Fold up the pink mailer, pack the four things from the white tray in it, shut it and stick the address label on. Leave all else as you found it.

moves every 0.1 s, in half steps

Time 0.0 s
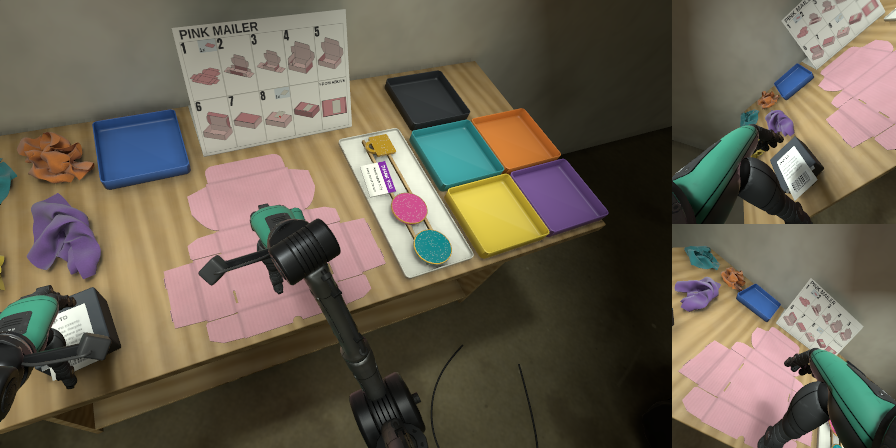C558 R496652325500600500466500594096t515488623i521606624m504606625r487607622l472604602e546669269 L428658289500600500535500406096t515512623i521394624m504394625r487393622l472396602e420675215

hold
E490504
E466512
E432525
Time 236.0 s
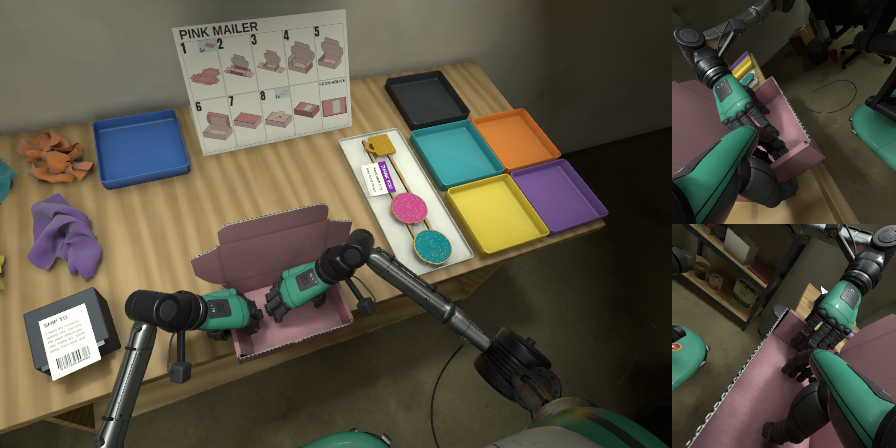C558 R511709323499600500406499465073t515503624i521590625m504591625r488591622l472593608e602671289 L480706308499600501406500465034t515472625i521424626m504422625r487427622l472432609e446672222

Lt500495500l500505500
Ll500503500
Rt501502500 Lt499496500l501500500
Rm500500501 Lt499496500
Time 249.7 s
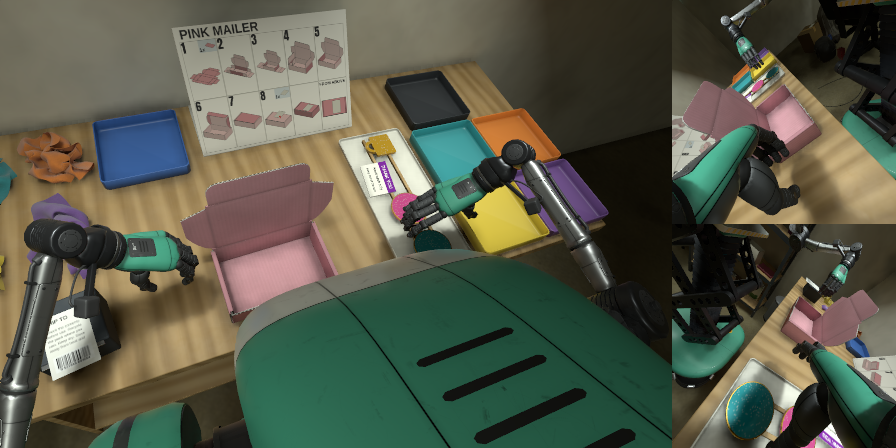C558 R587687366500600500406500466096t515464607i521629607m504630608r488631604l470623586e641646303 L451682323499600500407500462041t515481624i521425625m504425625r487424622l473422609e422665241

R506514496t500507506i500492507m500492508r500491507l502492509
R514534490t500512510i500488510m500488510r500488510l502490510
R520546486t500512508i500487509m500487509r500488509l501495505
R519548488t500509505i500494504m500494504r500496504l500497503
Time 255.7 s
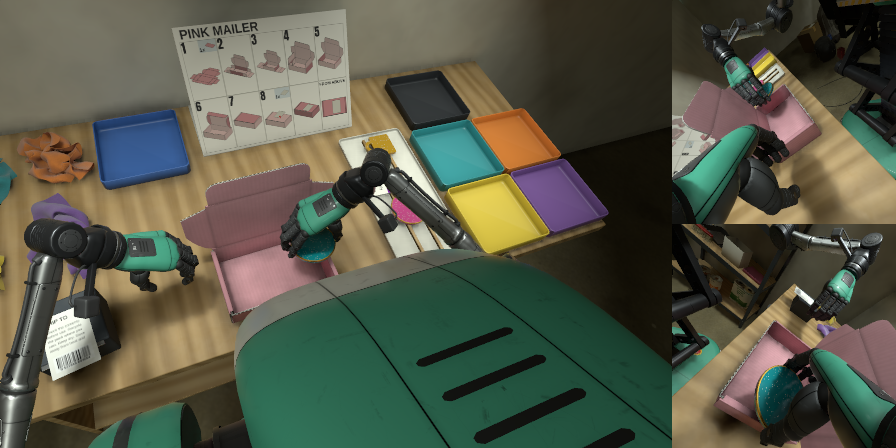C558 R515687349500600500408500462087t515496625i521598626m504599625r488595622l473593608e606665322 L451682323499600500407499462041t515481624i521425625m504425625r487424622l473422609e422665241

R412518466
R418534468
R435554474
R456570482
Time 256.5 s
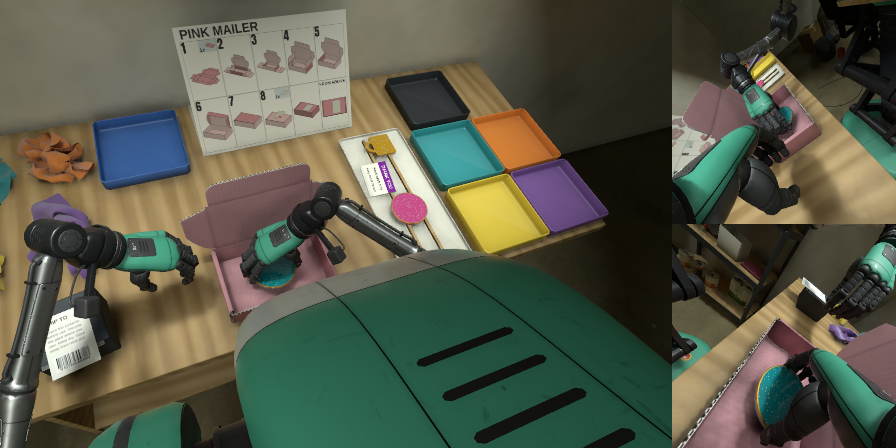C558 R498705343500600499408500461087t515496625i521598626m504599625r488595622l473594607e592672320 L451682323499600500407500462041t515481624i521425625m504425625r487424622l473422609e422665241

hold
hold
R500504500t499515502m499492501r501498500
R499508502
R499512502
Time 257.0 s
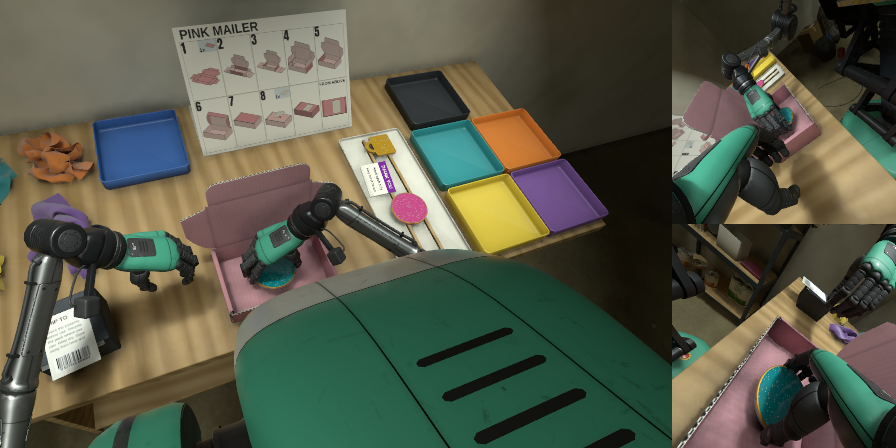C558 R498706343500600500408500461087t515496625i521598626m503598626r488595622l473594607e592672320 L451682323499600500407500462041t515481624i521425625m504425625r487424622l473422609e422665241

R499512504
R499512502
R499510502
hold
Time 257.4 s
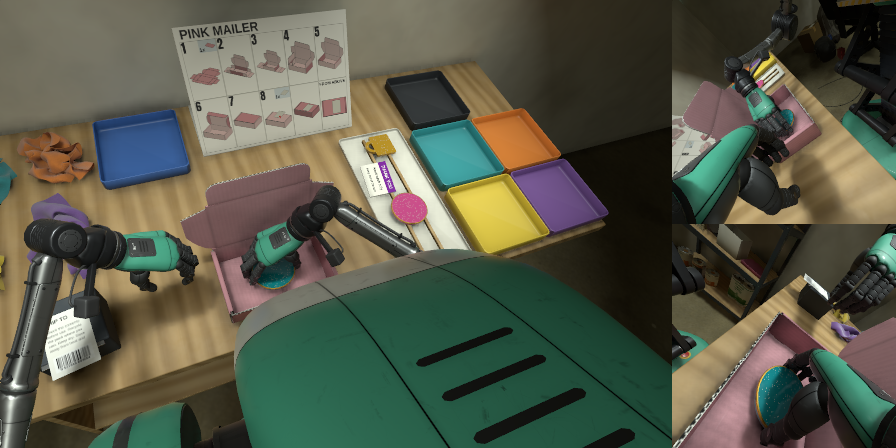C558 R498709343500600500408500461087t515496625i520598626m503598626r488595622l473594607e592672320 L451682323499600500407500462041t515481624i521425625m504425625r487424622l473422609e422665241

hold
R500500500
hold
Rt499512501i500495501m501494500r501499500l500501500
Rt500504501i500498501m500498500
Rt500499500i500501500m500501500r500501500
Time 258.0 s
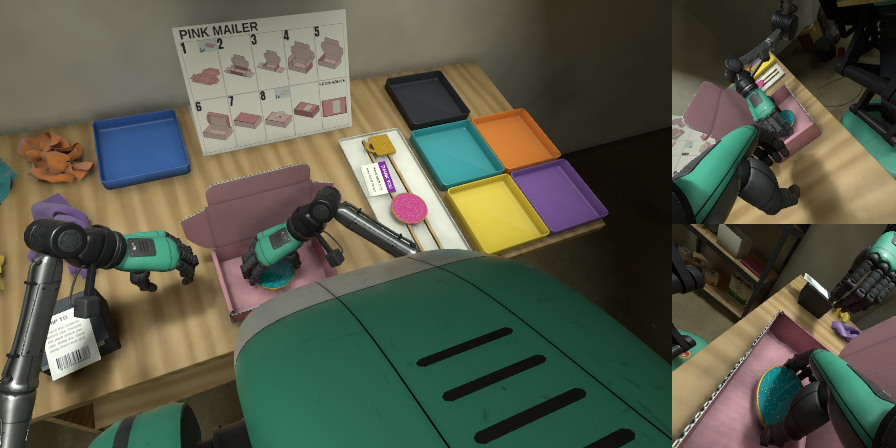C558 R498709344500600500408500461088t515496625i521599626m504599626r488595622l473595607e592673320 L451682323499600500407500462041t515481624i521425625m504425625r487424622l473422609e422665241

Rt500499500i500501500r500502500l500501500
Rt500499500i500501500m500502500r500503500l500502499
Rt500499500i500503499m500503500r500503500l500502499
Rt500495499i500506498m500507500r500507500l500506497
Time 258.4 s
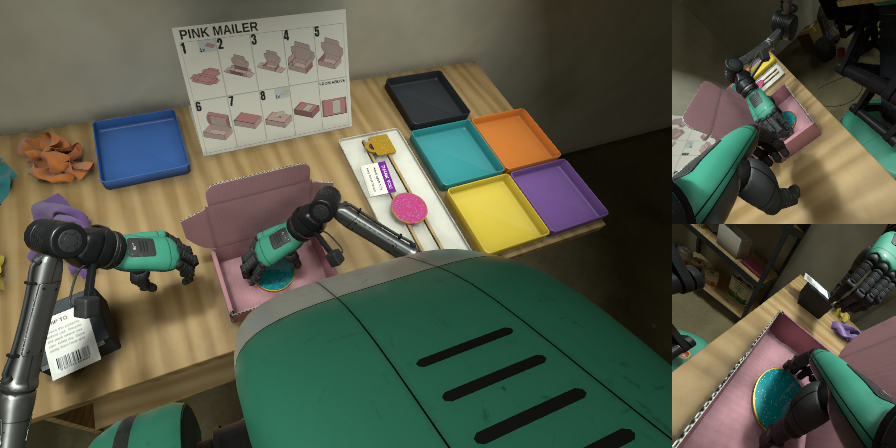C558 R498709344500600500408500461092t515493624i521600626m504601626r488598622l473595607e592673320 L451682323499600500407500462041t515481624i521425625m504425625r487424622l473422609e422665241

Rt500491497i500511496m500510498r500513498l499513493
Rt500492497i500509496l499512493
Ri500506497
Ri500504498
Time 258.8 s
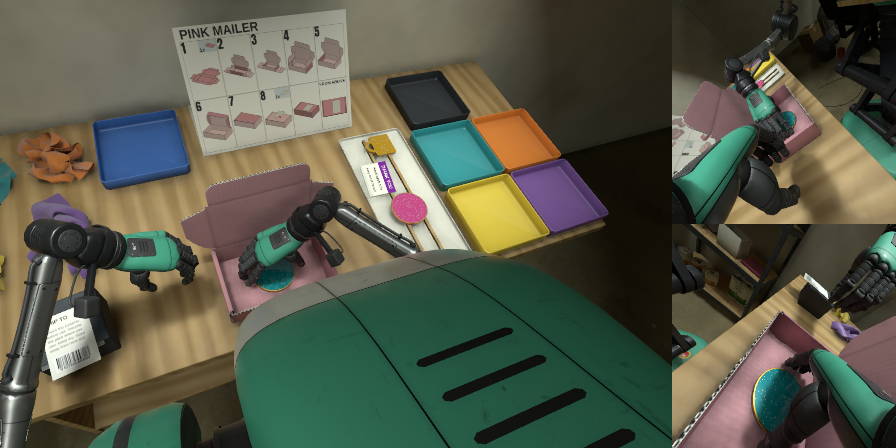C558 R498709344500600500408500461096t515485622i521606624m504610624r488610620l473606601e592673320 L451682323499600500407500462041t515481624i521425625m504425625r487424622l473422609e422665241

Rt500499499i501505497
hold
hold
hold
hold
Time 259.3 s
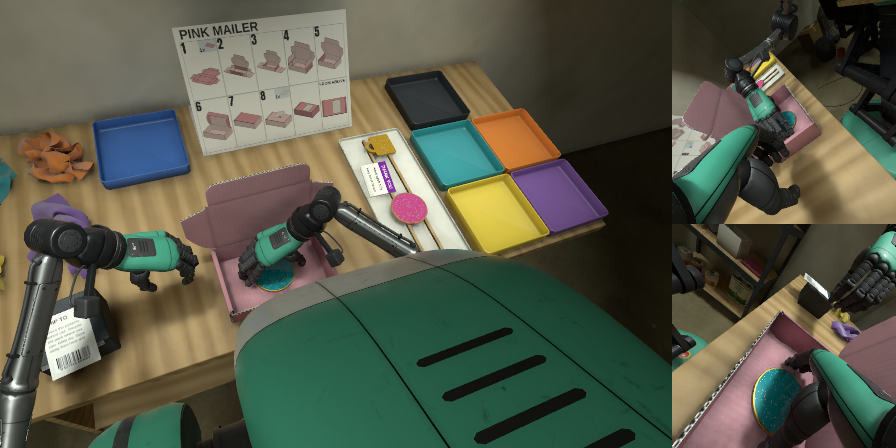C558 R498709344500600500408500461096t515484621i521607624m504611624r488611620l473607601e592673320 L451682323499600500407500462041t515481624i521425625m504425625r487424622l473422609e422665241

R500458500
R506418500
R525402507
R548418515
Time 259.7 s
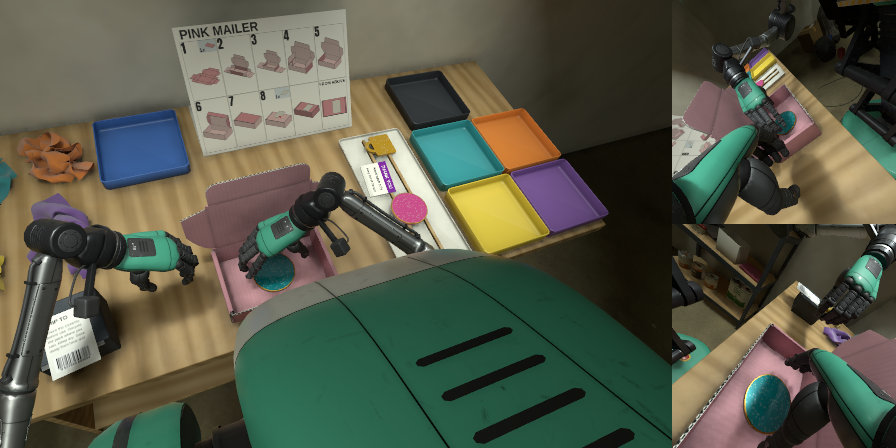C558 R500696344500600500408500461096t515484621i521607624m504611624r488611620l473607601e593670323 L451682323499600500407500462041t515481624i521425625m504425625r487424622l473422609e422665241

R568442529
R584466537
R594486541
R595492543
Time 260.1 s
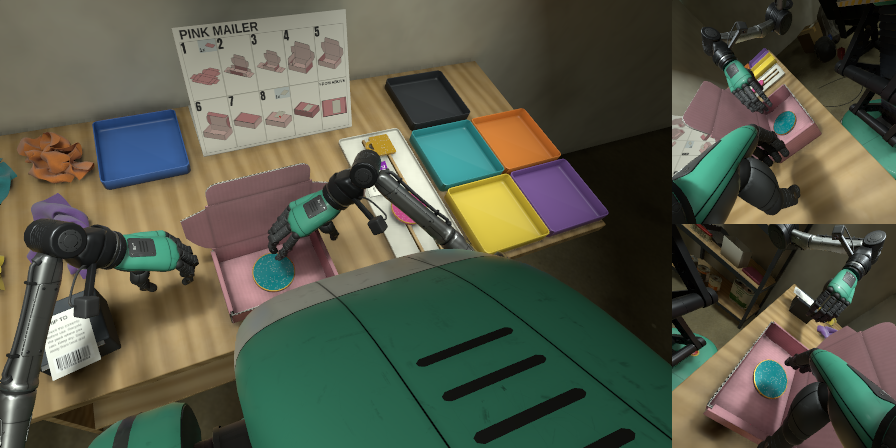C558 R516688351500600500408500461096t515484621i521607624m504611624r488611620l473607600e604665323 L451682323499600500407500462041t515481624i521425625m504425625r487424622l473422609e422665241

R594494545
R593496547
R590498550500502500500
R586498557500504500500
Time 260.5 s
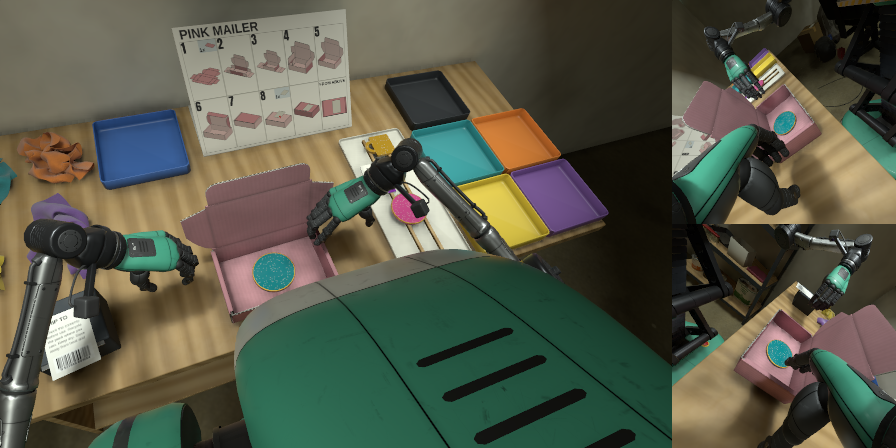C558 R535687361499600500408499461096t515484621i521607624m504611624r488611620l473607600e616660321 L451682323499600500407500462041t515481624i521425625m504425625r487424622l473422609e422665241

R584500561
R585500563501504498500
R585500563501504498500
R584500561501504498500
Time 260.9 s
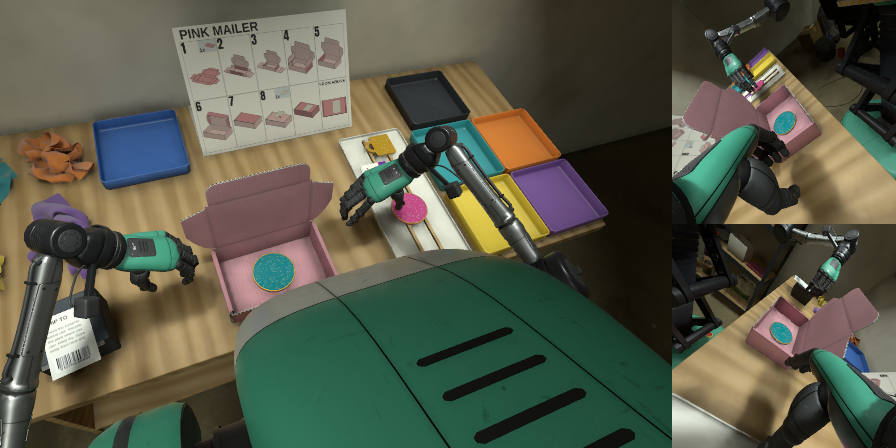C558 R552687373499600500407499464096t515484621i521607624m504611624r488611620l473607600e621656320 L451682323499600500407500462041t515481624i521425625m504425625r487424622l473422609e422665241

R583506558i500504498
R581514558500502500500
R580528555
R576544549501502498500
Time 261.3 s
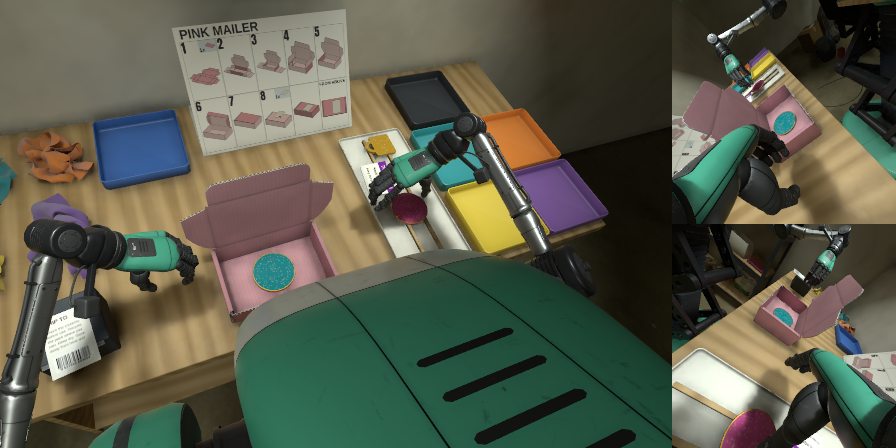C558 R569690385499600499406499465096t515484621i521607624m504611624r488611620l473607600e622653322 L451682323499600500407500462041t515481624i521425625m504425625r487424622l473422609e422665241

R560560539
R542568526
R521546512
R507518505
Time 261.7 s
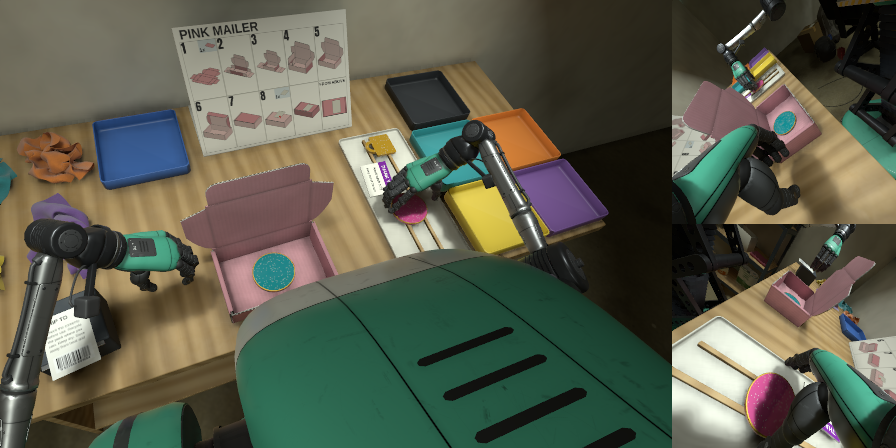C558 R578701391499600500406499466096t515484621i521607624m504611624r488611620l473607600e620654324 L451682323499600500407500462041t515481624i521425625m504425625r487424622l473422609e422665241

hold
hold
R499506497
R501516498
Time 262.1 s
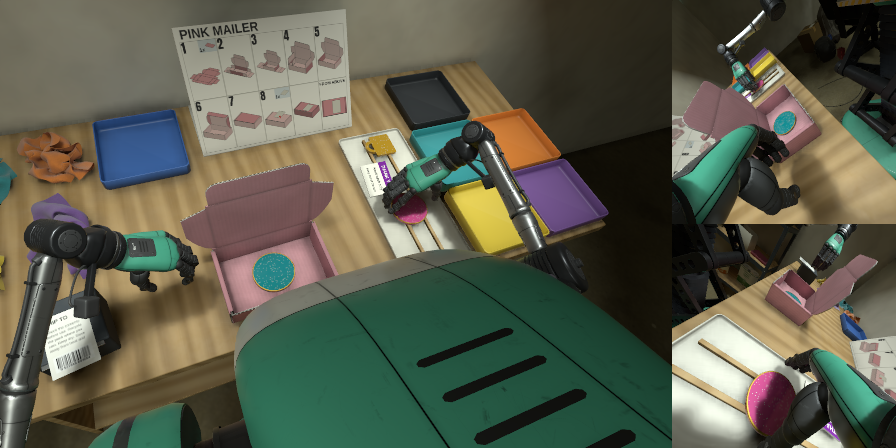C558 R578702391500600500406500466096t515484621i521607624m504611624r488611620l473607600e620654324 L451682323499600500407500462041t515481624i521425625m504425625r487424622l473422609e422665241

R501522498
R501520498
R499520497
R501518498
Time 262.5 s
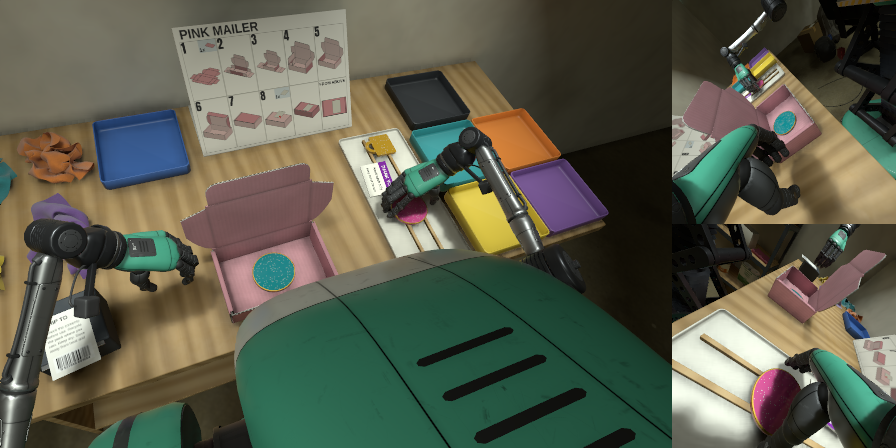C558 R578706391500600500406500466096t515484621i521607624m504611624r488611620l473607600e619655323 L451682323499600500407500462041t515481624i521425625m504425625r487424622l473422609e422665241

R501512498
hold
hold
hold
R500500500t500504503i500494502m500493502r499494502l500494504
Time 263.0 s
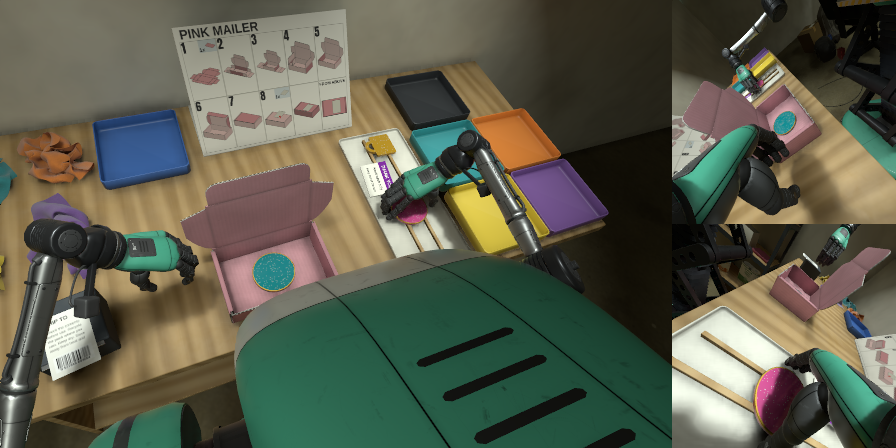C558 R578708391500600500406500466096t515484621i521607624m504611624r488611620l473607600e619655323 L451682323499600500407500462041t515481624i521425625m504425625r487424622l473422609e422665241

hold
Rt500505502i500494501r500495501
Rt500506502m500495500r500495500l500496502
Ri500501499r500495500l500496502
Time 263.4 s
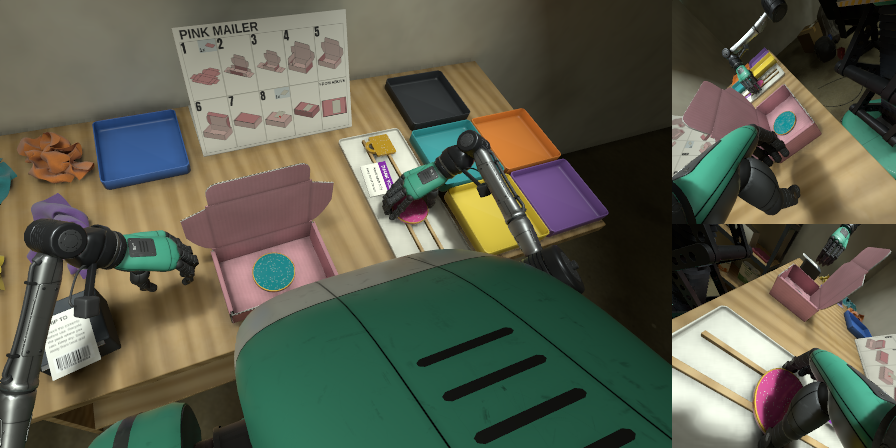C558 R578708391500600500406500466096t515489623i521597627m504603626r487603622l473600605e619655323 L451682323499600500407500462041t515481624i521425625m504425625r487424622l473422609e422665241

Rt500499500i500507498m500496500r500495500l500496502
Rt500498499m500495500r500495500l499495502
Rm500495500r500495500
Rm500495500r500495500
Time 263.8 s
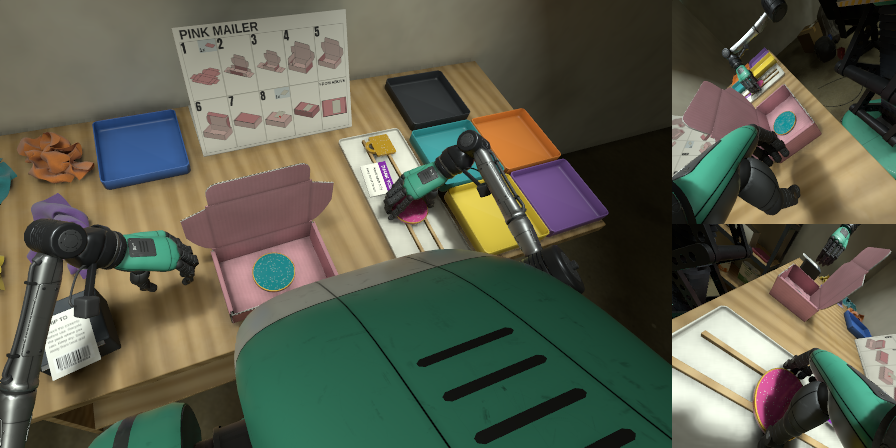C558 R578708391500600500406500466096t515488623i521601626m504597625r487597621l472593608e619655323 L451682323499600500407500462041t515481624i521425625m504425625r487424622l473422609e422665241

Rm500495500r500495500l500495501
Rt500499500m500495500r500495500l500491501
Rm500495500r500495500l500492501
Rt500504501i501500500m500499500r500502500l500507498
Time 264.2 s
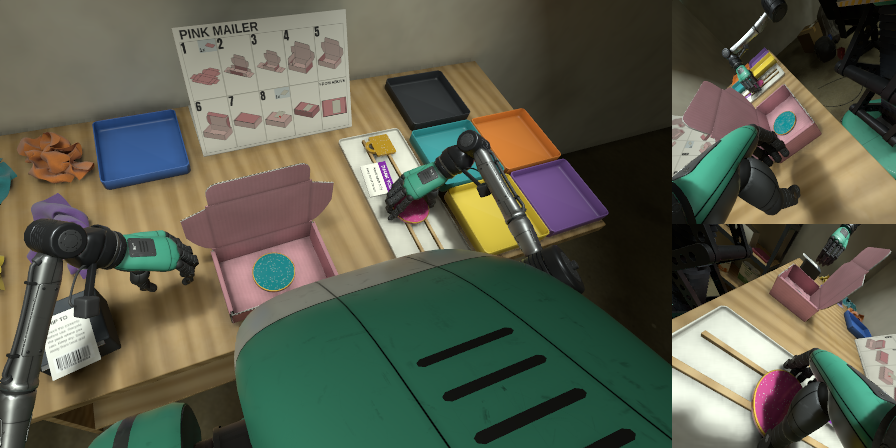C558 R578708391500600500406500466096t515486622i521602626m504592625r487590621l472584609e619655323 L451682323499600500407500462041t515481624i521425625m504425625r487424622l473422609e422665241

Rt500512503i500496501m500499500
Rt500519504i500493502m500497500
Rt500515503m500494500
Rt500516503i500494500m501488499r500497500l500499501
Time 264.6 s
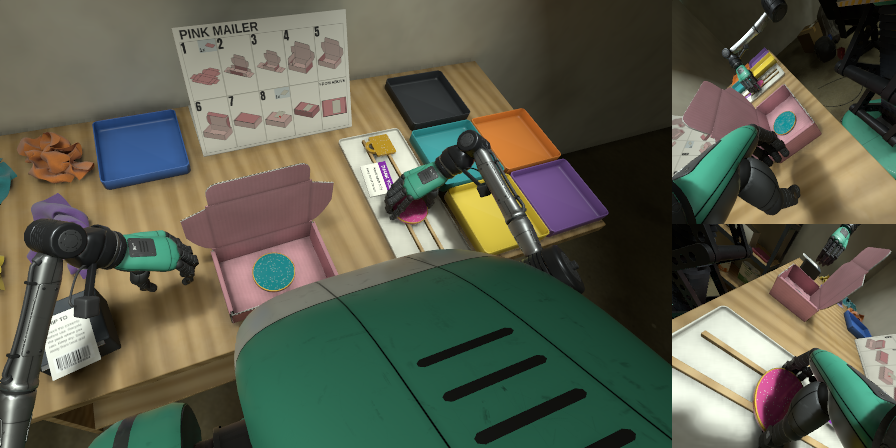C558 R578708391500600500406500466088t515492624i521596627m503595625r487594621l473594607e619655323 L451682323499600500407500462041t515481624i521425625m504425625r487424622l473422609e422665241

R500496500m501487499r500496500l500498501
R500490500i500494500l500497501
R500470500t499516503i500496500r500497500l500498501
R500436500
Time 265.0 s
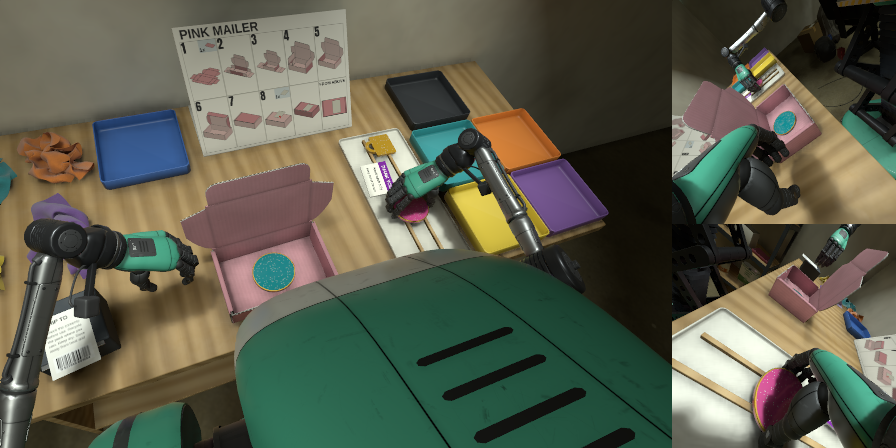C558 R578706391500600500406500466087t516492624i521593627m504594625r487591621l473592608e619655323 L451682323499600500407500462041t515481624i521425625m504425625r487424622l473422609e422665241

R490416492
R464424476
R437444458
R424454451
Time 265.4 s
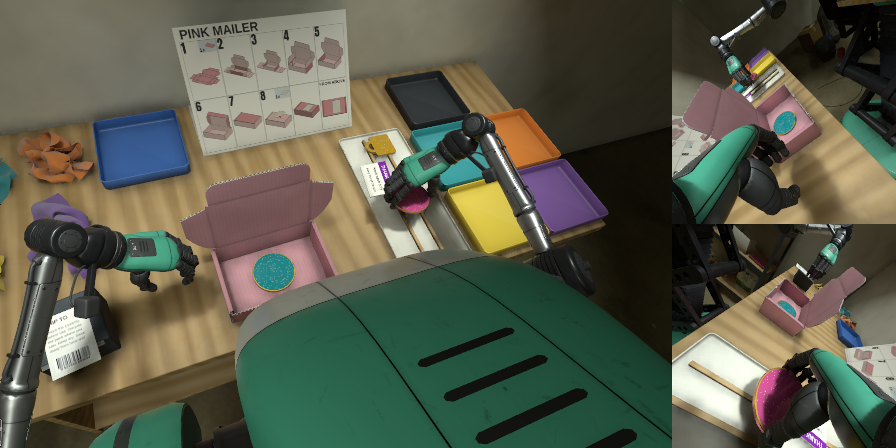C558 R572691387500600500406500466087t516492624i521593626m504594625r487591621l473591608e622653322 L451682323499600500407500462041t515481624i521425625m504425625r487424622l473422609e422665241

R423462448
R420478445497498501500
R419494442497496501500
R420500441499496502500
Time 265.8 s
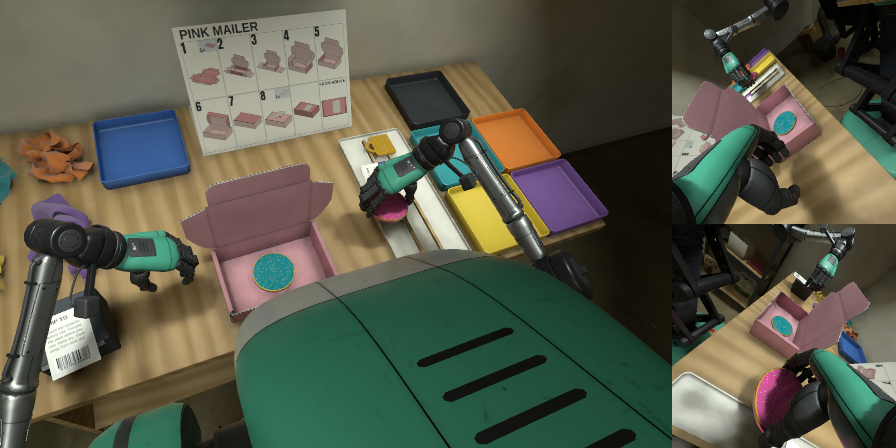C558 R556686375500600500407500465087t516492624i521593626m504594625r487591621l473591608e621656321 L451682323499600500407500462041t515481624i521425625m504425625r487424622l473422609e422665241

R420502441499496502500t498516503
R418500440500496500500
R417500442
R416500444499498502500
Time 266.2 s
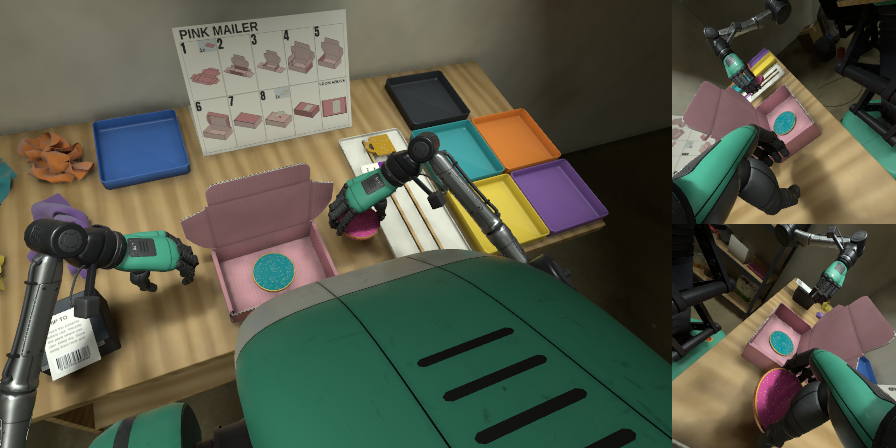C558 R539687363501600500407501462087t515491624i521593626m504594625r487591621l473591608e617660320 L451682323499600500407500462041t515481624i521425625m504425625r487424622l473422609e422665241

R412500449499498502500
R410500454
R409500458
R409500458
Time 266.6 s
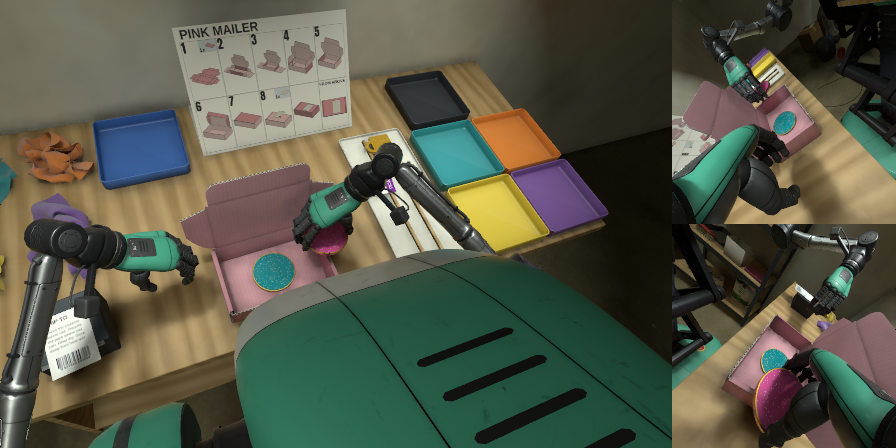C558 R521687353501600500408500461087t515491624i521593626m504594625r487591621l473591608e607664323 L451682323499600500407499462041t515481624i521425625m504425625r487424622l473422609e422665241

R408506460
R411520463t498515503i499497501r501498500
R422538469
R439560475
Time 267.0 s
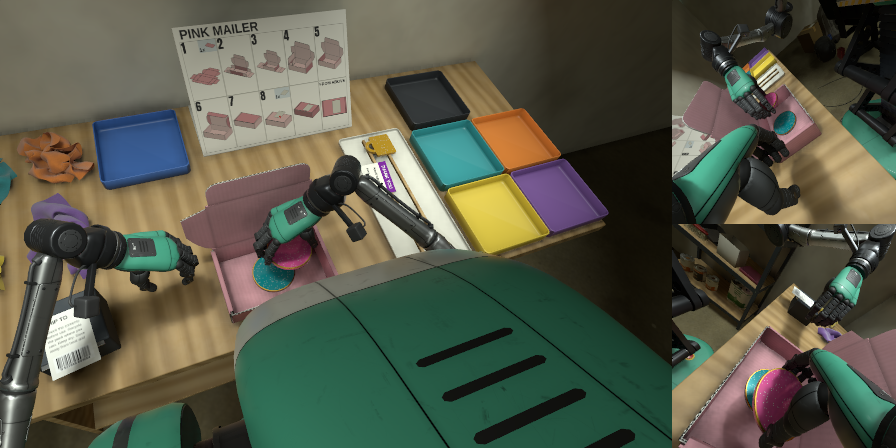C558 R503691346500600500408500461087t514491624i521593627m504594625r488591621l473591608e594668324 L451682323499600500407499462041t515481624i521425625m504425625r487424622l473422609e422665241

R459570483
R482564491
R497546497
R502522501
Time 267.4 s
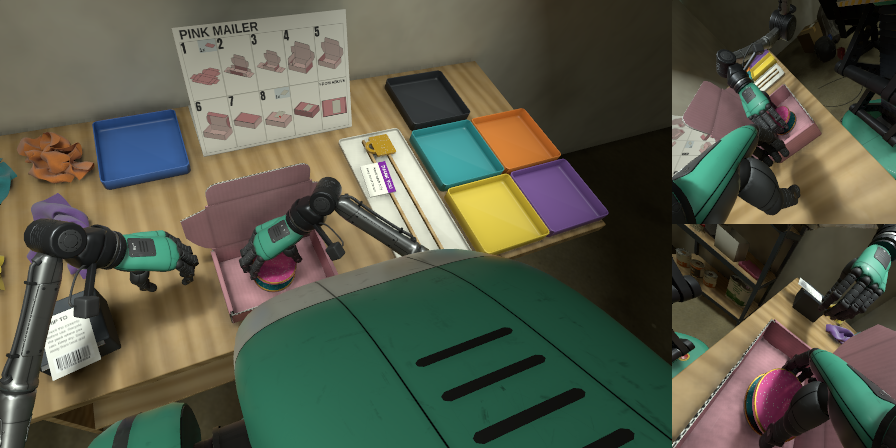C558 R497703344500600500408500461087t514491624i521593627m504594625r488591621l473591608e591672321 L451682323499600500407500462041t515481624i521425625m504425625r487424622l473422609e422665241

hold
Rt500514503m500488500
hold
R500500500
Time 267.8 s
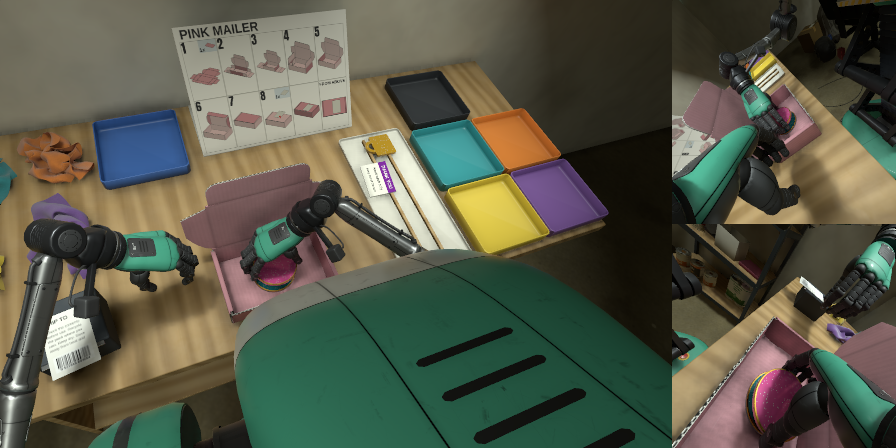C558 R497704344500600500408500461087t515491624i521593627m504593625r488591621l473591608e592672321 L451682323499600500407500462041t515481624i521425625m504425625r487424622l473422609e422665241

R501504498
R501508498
R501512498
R499512497
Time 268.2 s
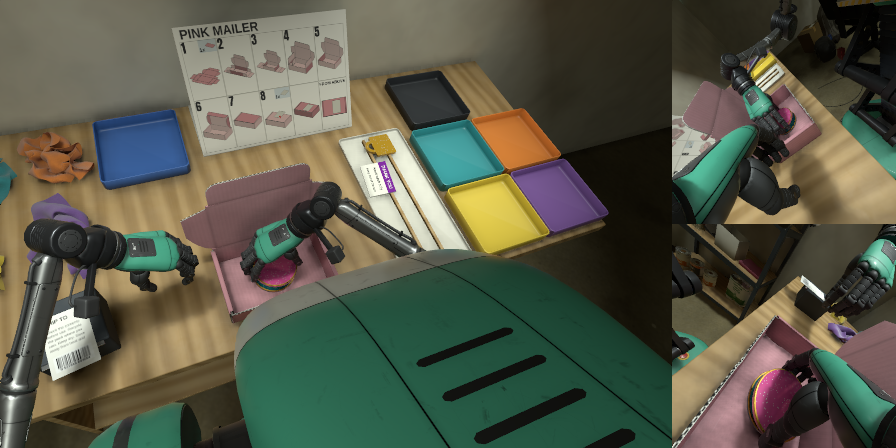C558 R497706344500600500408500462087t515491624i521593627m503593625r488590621l473591608e592672320 L451682323499600500407500462041t515481624i521425625m504425625r487424622l473422609e422665241

R499512497
R499508497
hold
hold
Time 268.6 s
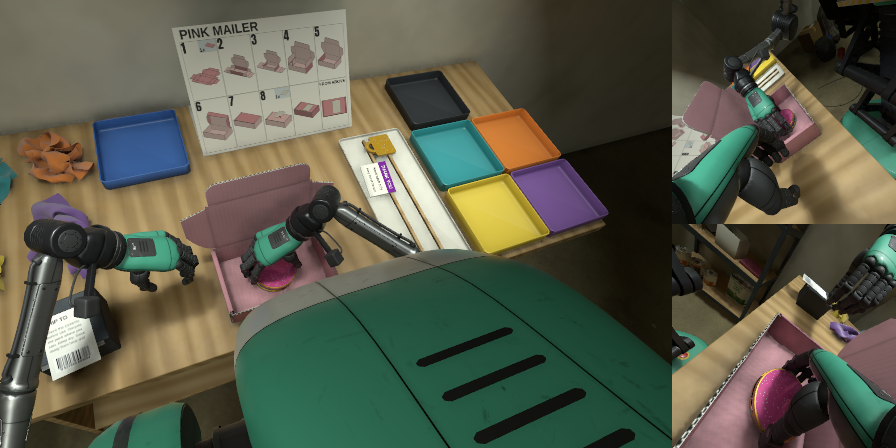C558 R497708343500600500408500461087t515491624i521593627m503593625r488590621l473591608e592673320 L451682323499600500407500462041t515481624i521425625m504425625r487424622l473422609e422665241

hold
R500500500t499509502i500498500m500493500r500499500
Rt500501500i500499500m500499500r500499500
Rt500499500i500501500m500501500r500501500l500501500
Rt500499500i500502500m500502500r500502500l500502499
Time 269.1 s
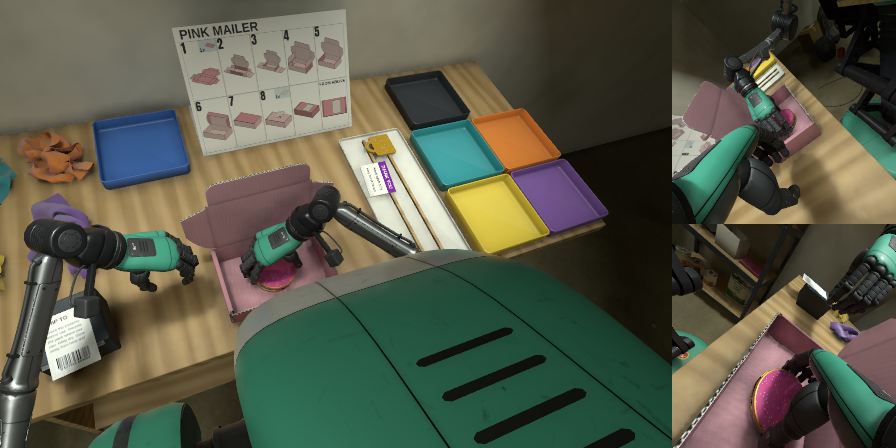C558 R497708343500600500408500461091t515488623i521594627m503594626r488591621l473591608e592673320 L451682323499600500407500462041t515481624i521425625m504425625r487424622l473422609e422665241

Rt500499500i500502500m500502500r500503500l500503499
Rt500498499i500503500m500503500r500503500l500504499
Rt500494497i500509497m500510500r500509500l500507497
Rt500494497i500511496m500514498r500517498l499513493
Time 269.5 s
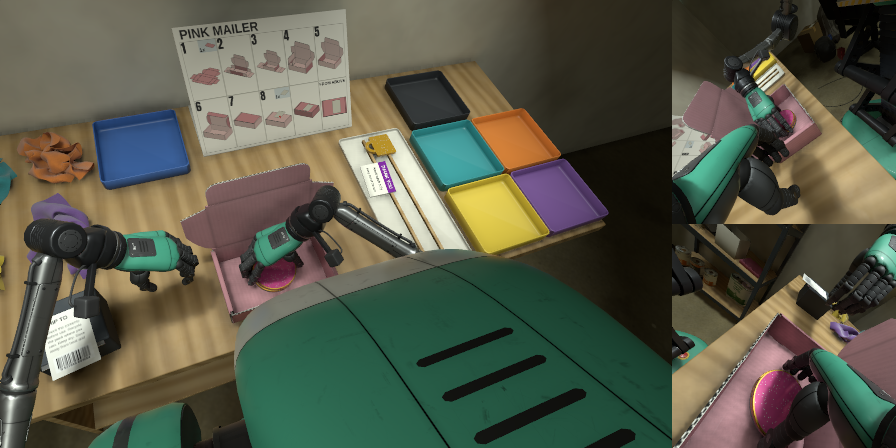C558 R497708343500600500408500461096t515485622i521600626m503602626r488598622l473596607e592673320 L451682323499600500407500462041t515481624i521425625m504425625r487424622l473422609e422665241

Rt500497498i500510496r500516498l499512494
Rm501506498r500509498
Ri500507497l500503498
Ri500506497l500504497
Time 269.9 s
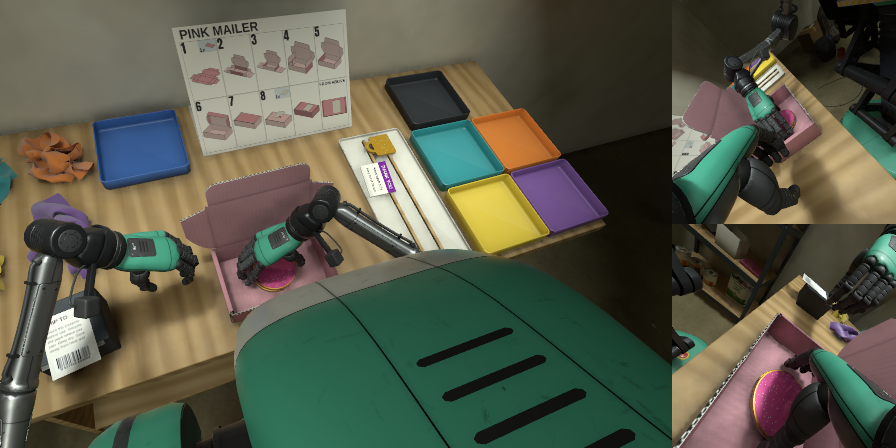C558 R497708343500600500408500461096t515484620i521605624m504610623r487611619l473605602e592673320 L451682323499600500407500462041t515481624i521425625m504425625r487424622l473422609e422665241

hold
Rl499503498
hold
hold
R501460498
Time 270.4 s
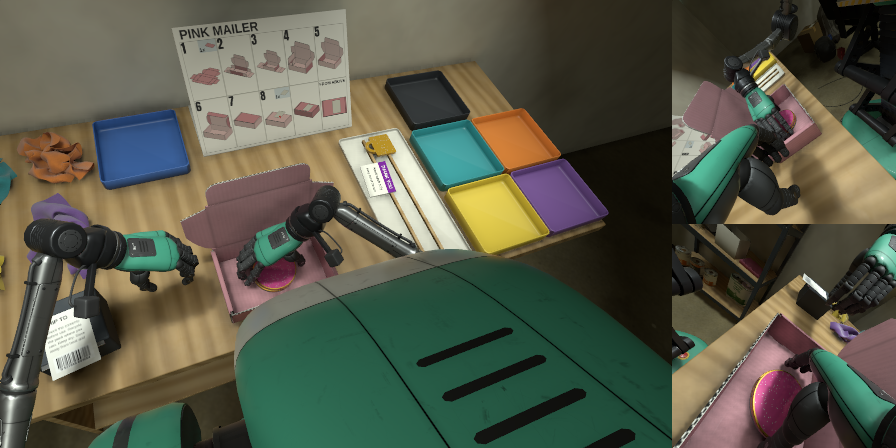C558 R497708343500600500408500461096t515483620i521606624m504611623r487611619l472609599e592673320 L451682323499600500407500462041t515481624i521425625m504425625r487424622l473422609e422665241

R501426498
R503436499
R503474499
hold
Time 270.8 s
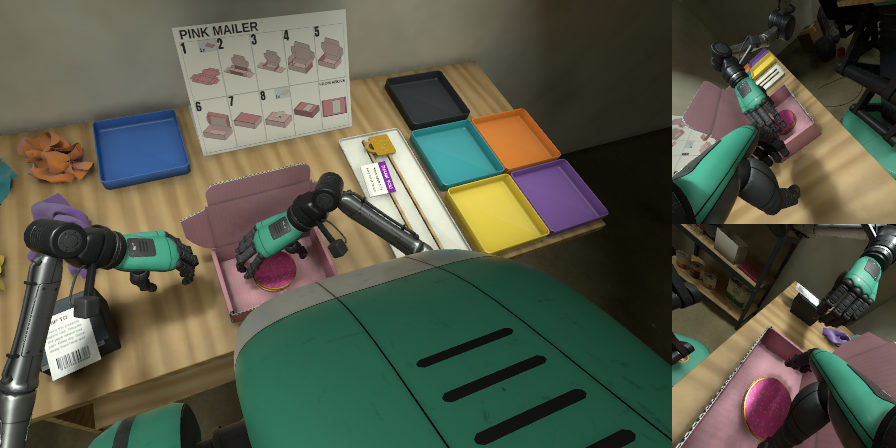C558 R498697343500600500408500461096t515483620i521606624m504611623r487611619l472609599e592670322 L451682323499600500407500462041t515481624i521425625m504425625r487424622l473422609e422665241

hold
R527468508500502500500t500502501i500496501m500497501r500498501l500497502
R556440516500508500500t500507503i500490501m500491502r500492502l500493505
R582446526500516500500t500510504i500490501m500488502r500488502l500491506
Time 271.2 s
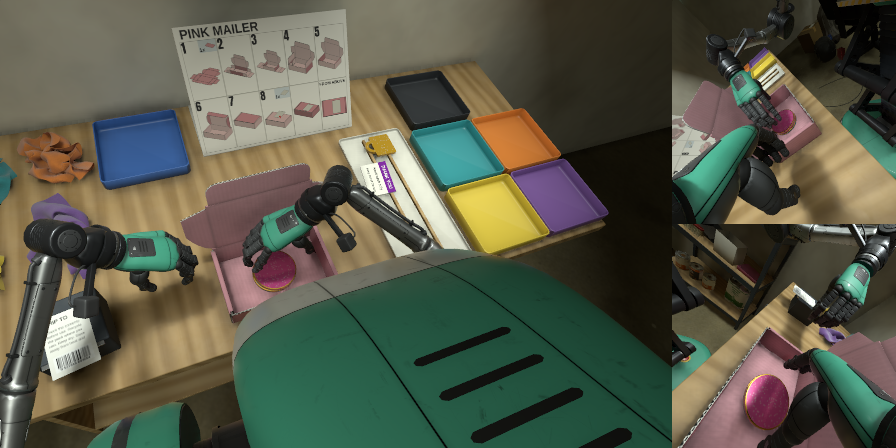C558 R503691345500600500407500464096t515486622i520600626m504607624r487608620l472606601e596669323 L451682323499600500407500462041t515481624i521425625m504425625r487424622l473422609e422665241

R594470528500522500500t500509503i501496499m500489501l501492505
R601486533498526499500t500507501i501498499m500495500r500494500l501493503
R603492534498526499500t500505500m500495500r500495500
R602494535500526500500t500505500i500499500r500496500l500499501
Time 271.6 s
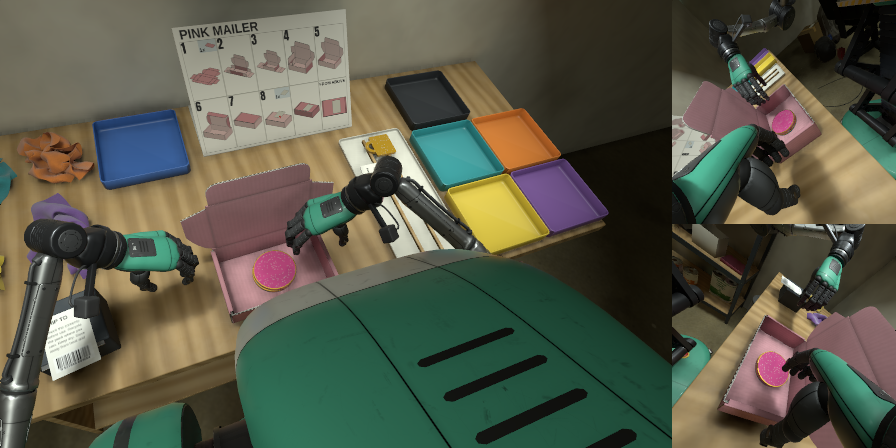C558 R522687351499600500402499480084t515496624i521594625m504596625r488597621l473596606e613665318 L451682323499600500407500462041t515481624i521425625m504425625r487424622l473422609e422665241

R600494535501528498500t500505501i500498501m500498500l500500501
R588496539499530497500t500502500i500500501m500499500
R576498543499532497500
R565500550500534500500i500501500
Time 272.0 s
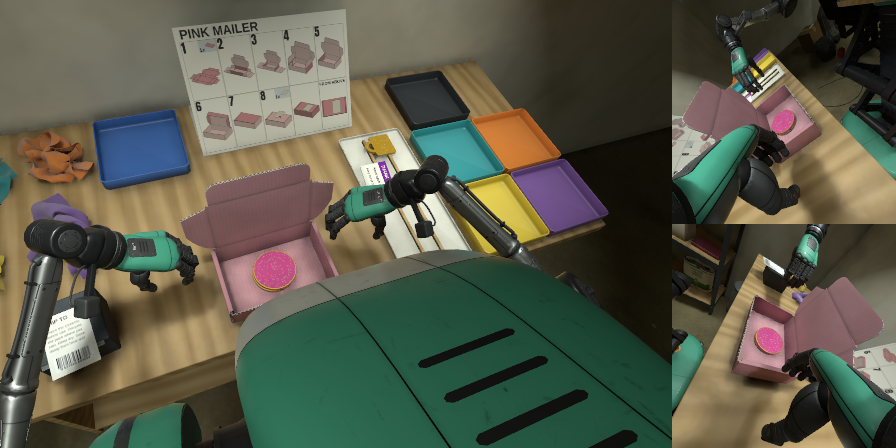C558 R541686359500600500400500501079t515500625i521594626m504594625r488595621l473594607e627658311 L451682323499600500407500462041t515481624i521425625m504425625r487424622l473422609e422665241

R557500553500534500500e527486480
R556500555500534500500
R557500553501536498500
R557500553501536498500
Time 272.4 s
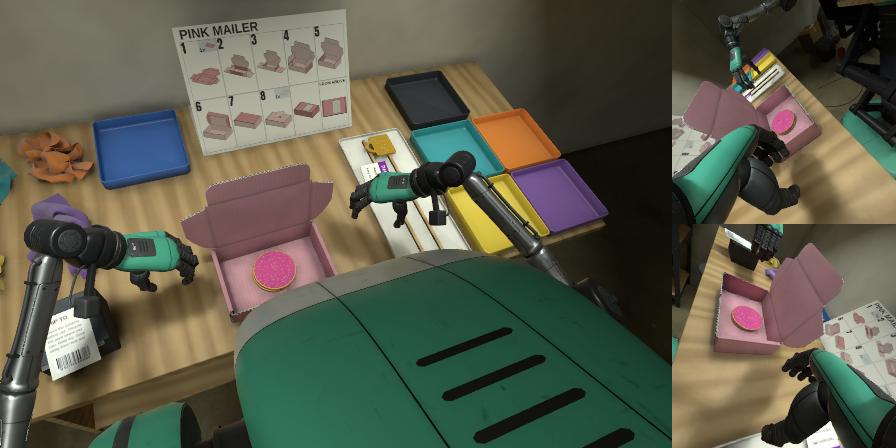C558 R552686370499600500403499526079t515500624i521594626m504594625r488595621l473594607e633655307 L451682323499600500407500462041t515481624i521425625m504425625r487424622l473422609e422665241

R554500556501536498500
R539502568500534500500
R525504584500536500500
R512508594500536500500
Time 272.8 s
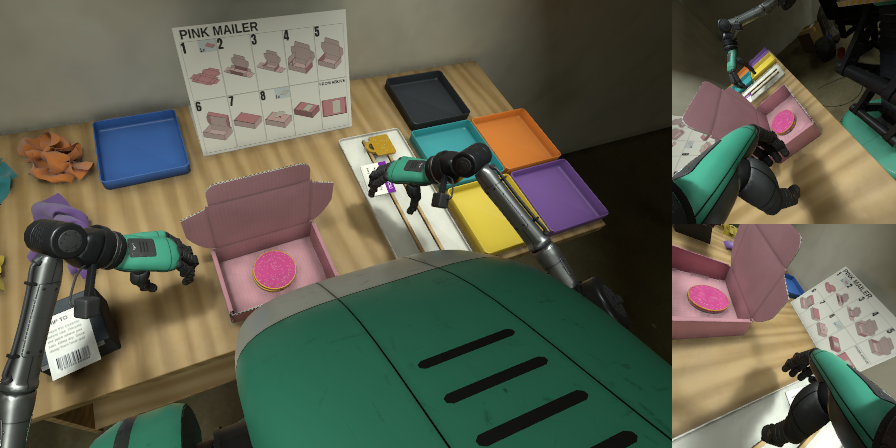C558 R561687384499600499413500549079t515500624i521594626m504594625r488595621l473594607e632655309 L451682323499600500407500462041t515481624i521425625m504425625r487424622l473422609e422665241

R508508599501536498500
R508508599501534498500
R508506599503534499500
R509506597502536501500
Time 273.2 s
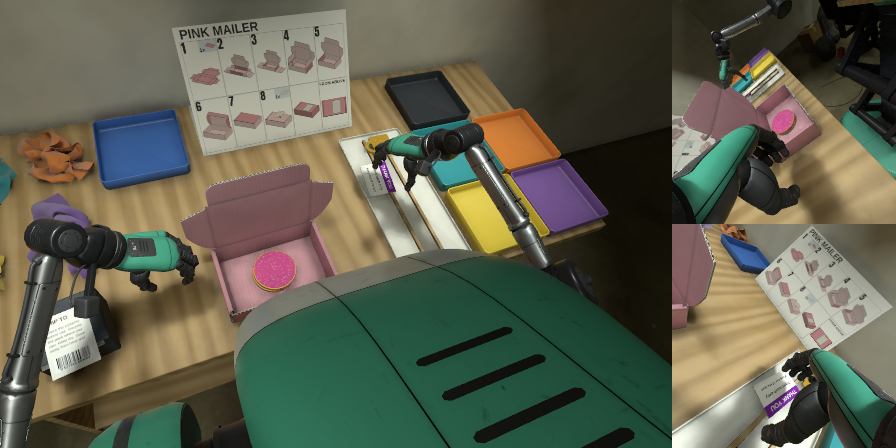C558 R563689404500600499428500569079t515500624i521594626m504594625r488595621l473594607e623657318 L451682323499600500407499462041t515481624i521425625m504425625r487424622l473422609e422665241

R509506597502536501500
R511506598503536499500
R508508599503534499500
R497520599503534499500
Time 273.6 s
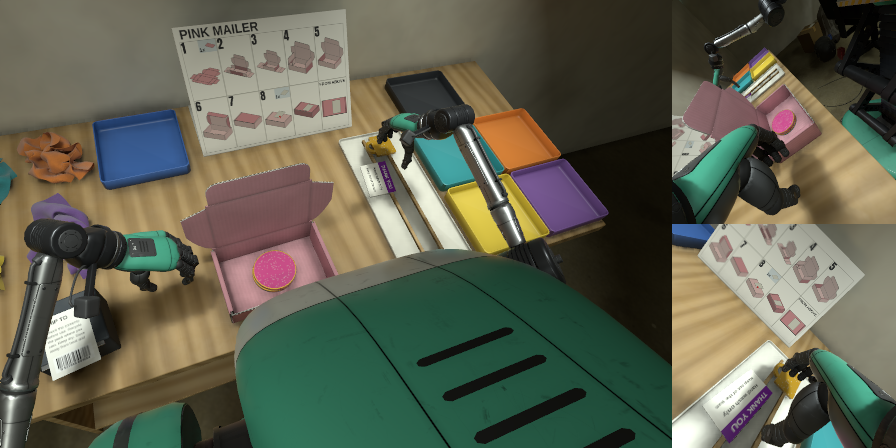C558 R565690424499600499447500585079t515500624i521594626m504594625r488595621l473594607e611656328 L451682323499600500407499462041t515481624i521425625m504425625r487424622l473422609e422665241

R488534596503530499500
R483548581503526499500
R483554562503520499500
R488540534
